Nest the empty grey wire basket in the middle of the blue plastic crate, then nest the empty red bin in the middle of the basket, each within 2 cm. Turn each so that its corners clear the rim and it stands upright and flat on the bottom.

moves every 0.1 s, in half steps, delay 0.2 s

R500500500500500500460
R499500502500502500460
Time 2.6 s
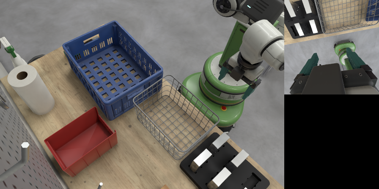C558 R580670366500600500436500577094e653643390

R497504503500506500460e503490503
R494510506500514500500e506480506
R491516510498522499460
R485520512497530501460e494522494
R481522513497536501500
R479522514498538499500
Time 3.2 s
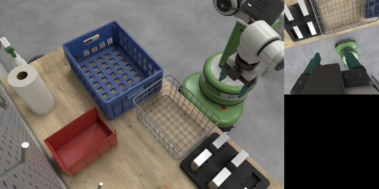C558 R579673367501600499446501584069e653643390

R479522514498538499500e482532484
R478524516498540499500
R476522515497540501500
R476518515497538501500
R474520515498538499500e478532484
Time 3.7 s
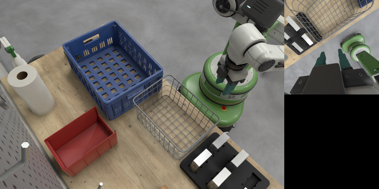C558 R573679371500600497478503598043e649650386

R474520515498538499500
R474518515500538500500
R477518513498538499500e490502492
R476518515497540501500
R474520515497540501500e488504492
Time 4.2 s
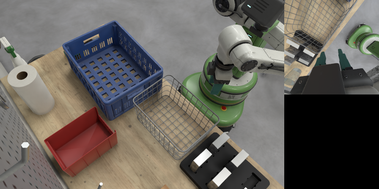C558 R566684375499600496513504599043e643655383

R472522514497538501500
R475518513498538499500
R475518513498538499500
R477524511499538502500
R478526510497538501500e491508495
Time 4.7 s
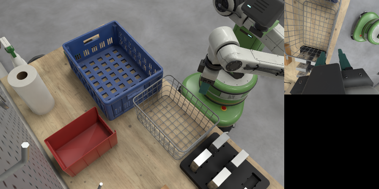C558 R560689378497600495548506588043e639658380

R483526507498536499500e497496497
R490526505498532499500
R495522503499524502500e504504501
R497514501499516502500e506494502
R498504499500508500500
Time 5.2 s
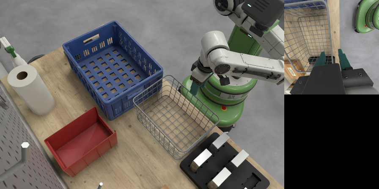C558 R555696380495600495573507568043e638659380

R500500500500504500500
R500502500
hold
hold
R500508500500500500490
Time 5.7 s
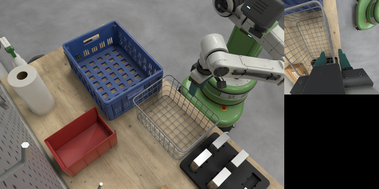C558 R555698380494600495577507564043e638659380

R500520500e503502503
R497538497e505500504
R495552496e505498504
R495562496
R497560497498498499500
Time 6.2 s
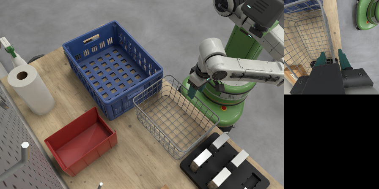C558 R554705379495600495577507564037e639659380

R497552497e501524504
R498540499
R498526499
R498516499
hold
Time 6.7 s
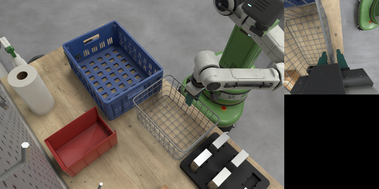C558 R553718379495600494576507564033e639665381

R500502500
hold
R500500500500500500467
hold
hold
hold
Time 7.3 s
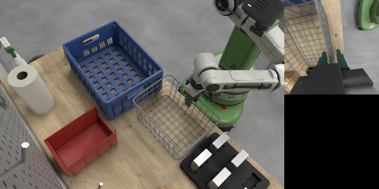C558 R553719379495600494576507564030e639665381

hold
hold
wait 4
R500494500
R500482500e500482500
R500464500e502464501
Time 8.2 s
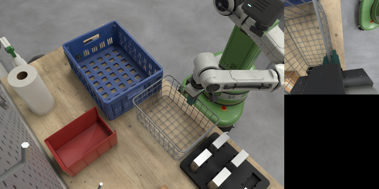C558 R553719379495600494576508564008e639665382

R500448500e505452504
R500438500496500505500e507448504
R498436499e508448503
R498444499496500505500e503454503
R499460502e505460504
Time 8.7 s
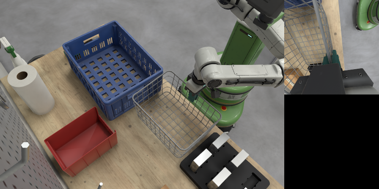C558 R553708379496600495576506564008e638653381

R500478500e504474506
hold
hold
hold
R500492500496500505500
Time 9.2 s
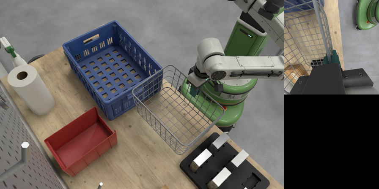C558 R553701379495600495576507564008e639648381

R500494500
R500494500
R500490500
R499482502
R497472501
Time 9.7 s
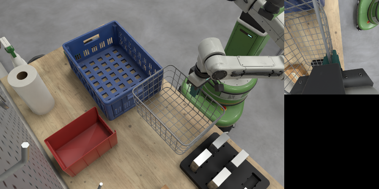C558 R553701379495600494576508564008e639647382

R498460499
R500448500
R500438500
R498430499e490478491
R498426499e486492491
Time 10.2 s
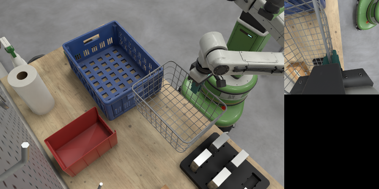C558 R553692379495600494576508564008e639642380

R495426503e480502489
R490426505e468508487
R480434516497502503500e456508481
R468442527e443500475
R500496500497500503500e500500500
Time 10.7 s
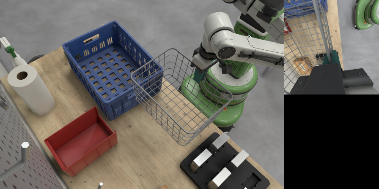C558 R552673380495600494576508564008e632641376

hold
hold
R497494501
hold
R502496501
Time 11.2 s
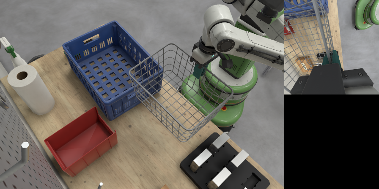C558 R551672380495600494576508564010e631641376

hold
hold
hold
hold
R500496500
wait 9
R502498501
R504516499
R508534496e518508510
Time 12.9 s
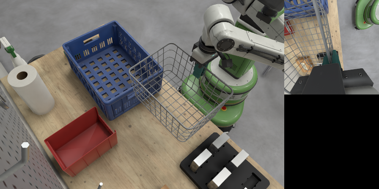C558 R552672381495600494576508564009e632642376

R508540496e525494513
R508534496
R498496499
hold
hold
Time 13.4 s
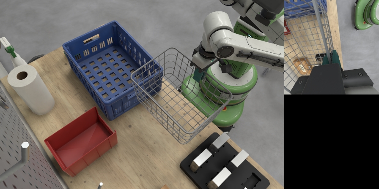C558 R553677380495600494576507564009e634643377

R500494500
hold
R500498500
R501512498e504504501
R503534497e512510508
R500496500
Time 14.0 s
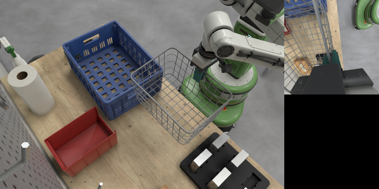C558 R553678380495600494576508564009e635644378

hold
R497494501496500505500
hold
hold
R501496498e505494504
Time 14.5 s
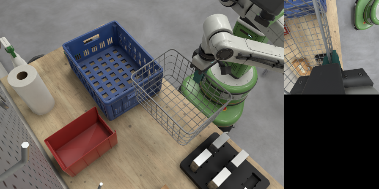C558 R553679381495600494576508564008e635645378

R515508494503502509500e532498519
R528520486510500514500e557506538
R499496502497500503500
R499496502
hold
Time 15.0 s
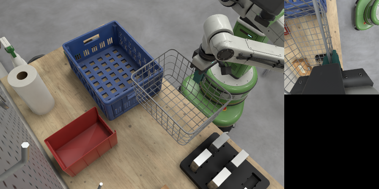C558 R553680381495600495576507564008e635645378

R498494499
hold
R503498497500500506500e510496508
R516512490506500513500e540504526
R500494500497500503500
hold
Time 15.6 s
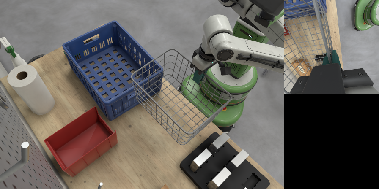C558 R553680381494600496576507564008e635645378

hold
hold
hold
R500496500
hold
hold
hold
hold
hold
R500496500
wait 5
R500496500
hold
hold
hold
hold
R503498499499500504500e507496504
R515508492505500510500e535502522
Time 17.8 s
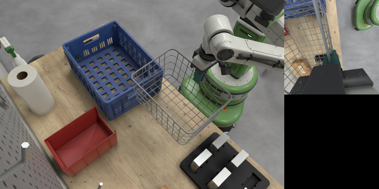C558 R553680381494600495576507564008e636645378

R500494500497500503500
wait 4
R500496500
hold
hold
hold
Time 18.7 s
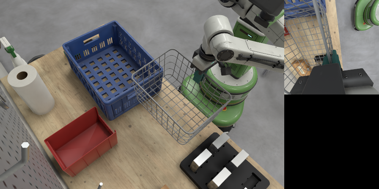C558 R554681381494600496576507564009e636645378

hold
hold
R500496500
hold
hold
hold
hold
R500496500
hold
hold
hold
hold
R500496500
hold
hold
hold
hold
R500496500
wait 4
R502500501499500504500
R512518496507500511500e535506522
R525536489517500518500e560528541
R532546485518498521500
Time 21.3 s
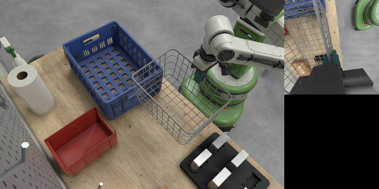C558 R554682381493600497577507564008e639646380

R527544488515498520500e545560549
R518538491508498513500
R509526492504500508500
R504514495501500504500
R503504497
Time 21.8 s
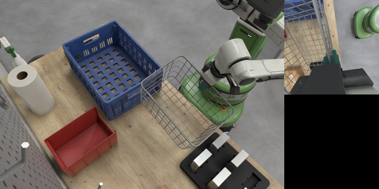C558 R560693379481597512575507565008e650658390

R503500499
R500498500
hold
hold
R500496500498500506500
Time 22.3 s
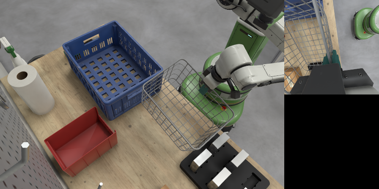C558 R561695378481597512575507565008e650659390

hold
R500488500499500504500
R500472500e495474496
R498460499e497464497
R498462499e497468501
R500464500e497472501
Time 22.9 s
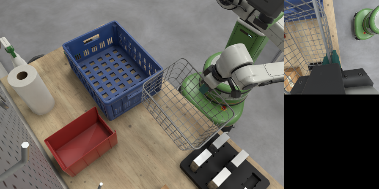C558 R561692378480597513575506565008e650655390

R500472500e499478502
R500480500e499484504
R500476500e499480504
R500474500e499478504
R500472500e499476504
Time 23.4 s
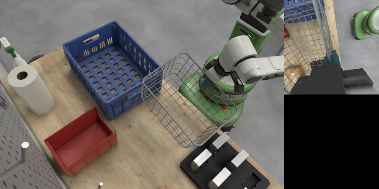C558 R561685378480597513575507565008e650649390

R500470500e499474504
R500466500e499472502
R500472500e497478501
R500478500e497484503
R500476500e497480503
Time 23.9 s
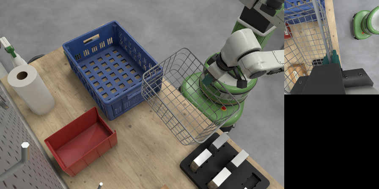C558 R561678378480597513575507565008e650642390

R500472500e499476504
R500470500e499474504
R500478500e498478506
hold
hold
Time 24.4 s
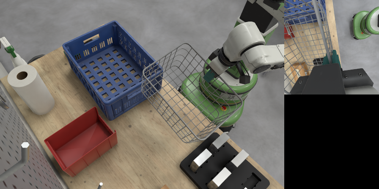C558 R561672378480597513575507565008e650636390

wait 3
Re496508501
Re489532503
Re477560505
Re466588508
Re455610508
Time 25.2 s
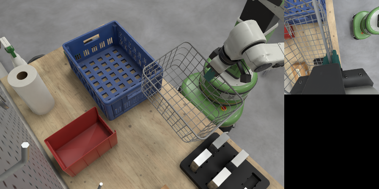C558 R561672378480597513575507565008e650636390

Re453610508
Re453610508
Re453612508
Re453612508
Re453612508
Re453612508
Re453612508
Re453612508
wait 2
R498502499
R496508499
R491520497
R483530494
R475538492494500500500
R470538488490500499500
R467538485489500496500
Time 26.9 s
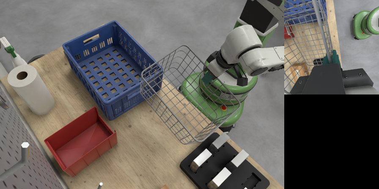C558 R558678377480597513575507565008e647640389

R465536484489500496500
R463536484489502496500
R462534481488502498500e460500474
R462534481488500498500
R463534484489500496500
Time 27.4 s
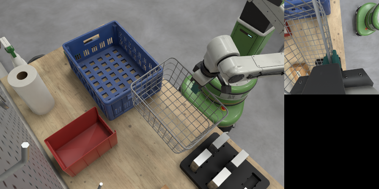C558 R550689373487599504576507564008e637642382

R465536484487500496500
R467540485489500496500
R472542489490500499500
R479546493
R487546496495502503500
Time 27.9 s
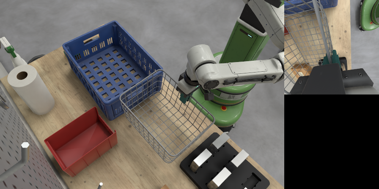C558 R540700369494600496576508564008e626645377

R493542496
R496534499
R498526499
R498516499
R500510500
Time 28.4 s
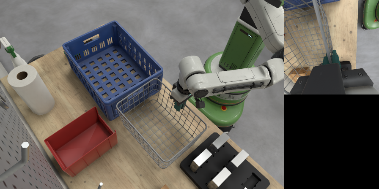C558 R538712368494600494577508563008e624650378

hold
hold
hold
hold
hold
R498494499
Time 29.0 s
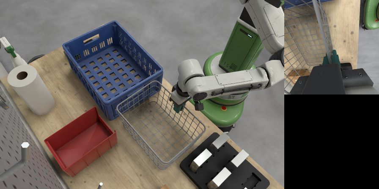C558 R538715368494600494577508563008e624651379

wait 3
R498498499
R498502499
R500506500
R501508498
R501508498
R500508500497500501500
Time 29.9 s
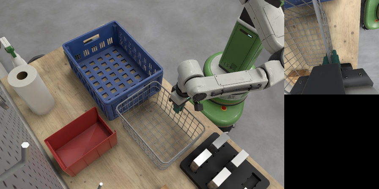C558 R538716368494600494577508563008e623652379

R500506500
R500502500
R500500500
R500498500499498502500
hold
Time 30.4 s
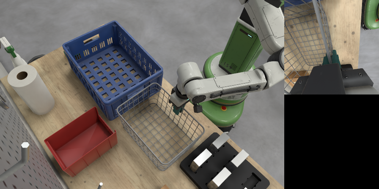C558 R538719367494600494577508563008e623653379

R500498500
hold
hold
R500500500501500498527
hold
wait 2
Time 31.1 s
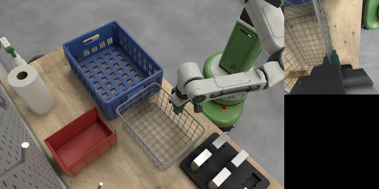C558 R538719367495600494577508564008e623653379

hold
hold
hold
hold
hold
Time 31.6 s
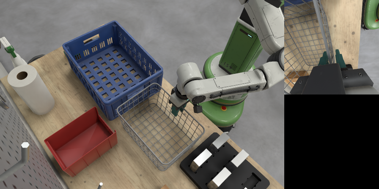C558 R538719367495600494577508564035e623653379

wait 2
R500494500500500500504e499490502
R499486502
R501472503
R503462503
R503448503
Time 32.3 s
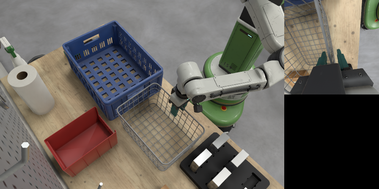C558 R538717368495600494577507564035e623651379

R501442503
R495442496
R487448489
R473464479503500499500
R461480470
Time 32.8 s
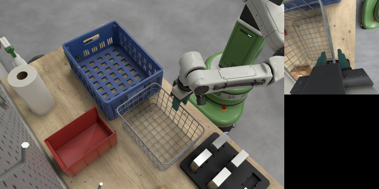C558 R537703367495600494577508564039e622644376

R455492464503500497500
R455496464504500495500e444484479
R456498462
R456500462503500497500
R456500462503500497500
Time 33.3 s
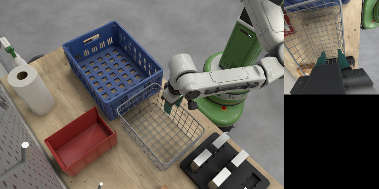C558 R527699359498600497577503564039e609641371

R455500464503502497500
R455498464503502497500
R455500464504500495500
R455500464
R455500464501500496500e435482498
